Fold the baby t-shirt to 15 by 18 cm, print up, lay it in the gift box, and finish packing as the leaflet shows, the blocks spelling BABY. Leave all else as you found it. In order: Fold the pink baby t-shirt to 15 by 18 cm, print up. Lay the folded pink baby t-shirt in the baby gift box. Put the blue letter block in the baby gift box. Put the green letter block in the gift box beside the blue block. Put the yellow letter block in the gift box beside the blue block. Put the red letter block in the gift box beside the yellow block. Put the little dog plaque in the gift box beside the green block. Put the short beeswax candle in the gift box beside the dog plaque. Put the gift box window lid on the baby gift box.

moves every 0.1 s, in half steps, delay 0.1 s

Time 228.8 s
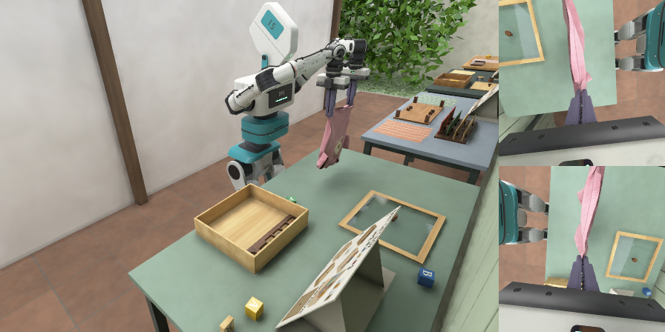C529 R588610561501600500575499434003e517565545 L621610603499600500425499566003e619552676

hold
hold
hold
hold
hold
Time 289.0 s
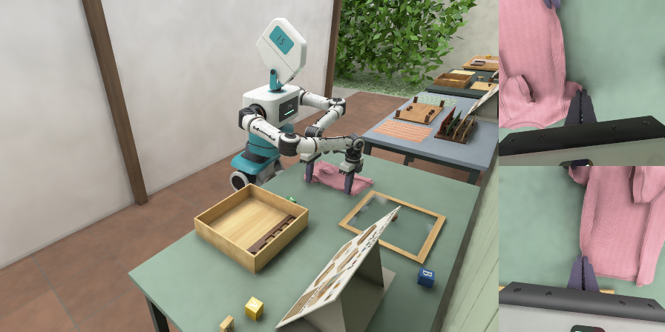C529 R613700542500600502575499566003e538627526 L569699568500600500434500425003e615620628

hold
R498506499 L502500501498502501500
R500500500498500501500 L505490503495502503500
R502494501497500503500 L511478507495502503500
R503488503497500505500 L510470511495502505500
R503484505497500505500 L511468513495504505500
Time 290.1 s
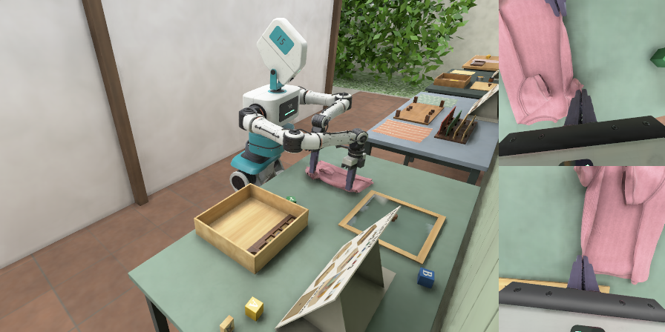C529 R615695544495600496575506566003e544624530 L575687573493599490430488429003e627616640

R512490509495498505500 L521482520495504505500
R514492510495500503500 L523484523495504505500
R512494509495500503500 L525486521495504505500
R510496509495498505500 L526488519493506504500
R512498509495498505500 L525494521492506506500
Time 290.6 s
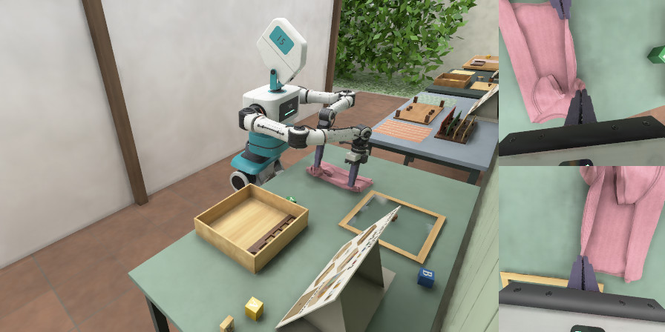C529 R618693546491599491574513566003e550622536 L582682579488598484428480433003e635616651

R512500509495498505500 L525500523494504507500
R510502509495498505500 L523504523494504507500
R510502511495498505500 L523508521492506506500e519506551
R510504511495500505500 L525510523491506504500e518510550
R510504511495500505500 L523510523492504506500e516518550
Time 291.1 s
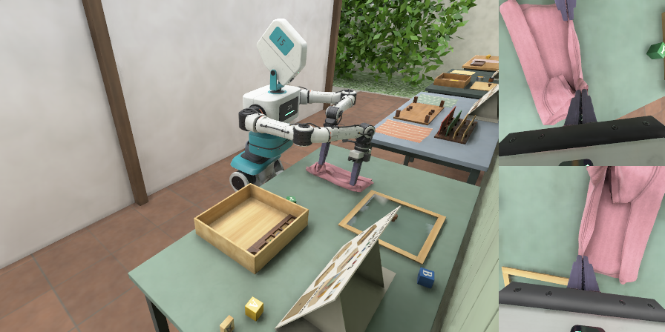C529 R621694549486598486572520566003e556622542 L589683586481596478426472439003e641620665

R510506509495498505500 L523514523492504506500
R508510508495498505500 L523520521492504506500
R509508506495500505500 L522520518493504504500
R505508505495500505500 L520524520493504504500
R504510507495500505500 L518526517493504504500
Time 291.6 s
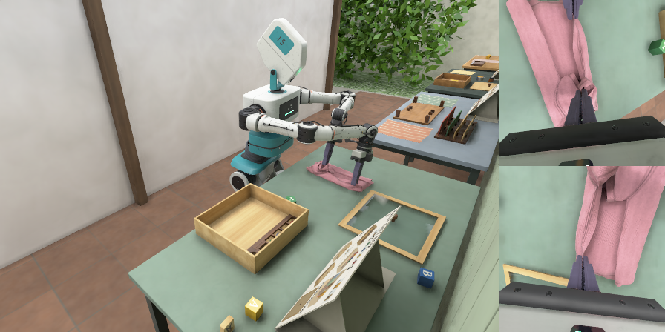C529 R623696551482597481571526566003e561623550 L595688591475593471426463444003e644626679

R505512505495500505500 L517526515493504504500
R505510503495500503500 L511522511495502505500
R503506503496500501500 L508516508495502503500
R502504501498500501500 L505508505
L502502501
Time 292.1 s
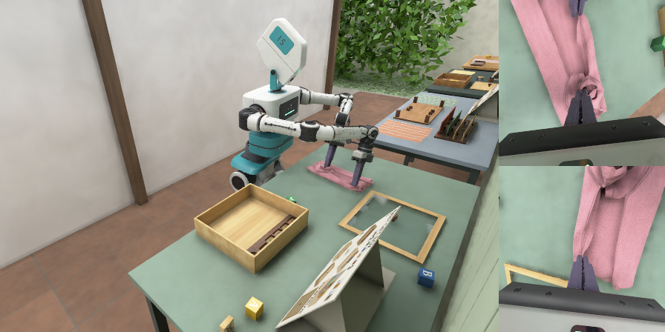C529 R624698552479595478570531564003e564625554 L598693594472590468425458448003e644630687

R500500500
hold
R500500500500500500514
R500500500503500497513
R500500500507498496500
R500498500510498492500
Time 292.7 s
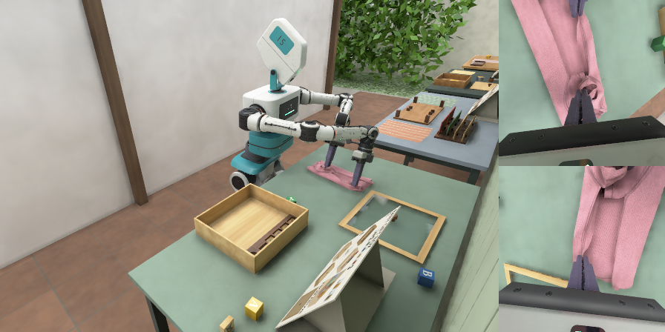C529 R624698552480596479570529565003e563625552 L598693594472590468425458448003e644630687

R502498501511500489527
R504500501513500489500
R503502503513500489524
R505502505513500489500
R505502505513500489500e480502474 L498500499
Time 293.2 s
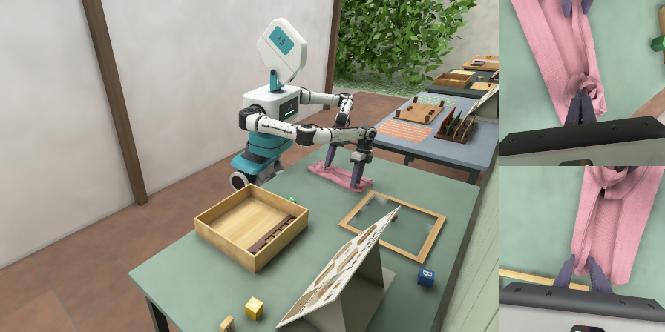C529 R625697553490599490572514568040e557625543 L598693594472590468425458448003e644630687

R509502505514500487500 L497500497503500497500
R512502503513500489500 L497502497508500494500
R513504497510500494500 L499500498508500494500
R517502492505500497500 L499500498505500495500
R522500489 L497500497505500495500
